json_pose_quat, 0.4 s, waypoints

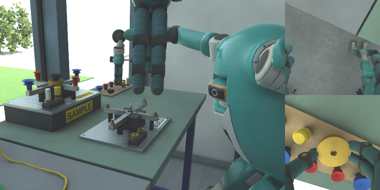R 558 -451 874, 1 0 -100, -13 99 0, 46, tips 0 -31 145, 12 33 146, -12 32 146. L 392 465 1088, 0 0 -100, 0 -100 0, 126, tips 0 75 145, 12 -74 147, -12 -74 147. Base. Camera 390 826 1150, 3 -96 -26, -100 -4 3
{"right": {"position": [0.558, -0.451, 0.874], "rotation": [0.005, -0.063, 0.998, 0.002], "gripper": 0.046, "thumb": [0.000, -0.031, 0.145], "index": [0.012, 0.033, 0.146], "middle": [-0.012, 0.032, 0.146]}, "left": {"position": [0.392, 0.465, 1.088], "rotation": [0.000, 1.000, 0.000, 0.000], "gripper": 0.126, "thumb": [0.000, 0.075, 0.145], "index": [0.012, -0.074, 0.147], "middle": [-0.012, -0.074, 0.147]}, "base": [0.000, 0.000, 0.000]}

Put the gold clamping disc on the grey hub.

{"right": {"position": [0.528, -0.310, 0.912], "rotation": [0.004, -0.068, 0.998, 0.004], "gripper": 0.032, "thumb": [0.000, 0.002, 0.132], "index": [0.012, 0.005, 0.138], "middle": [-0.012, 0.004, 0.138]}}
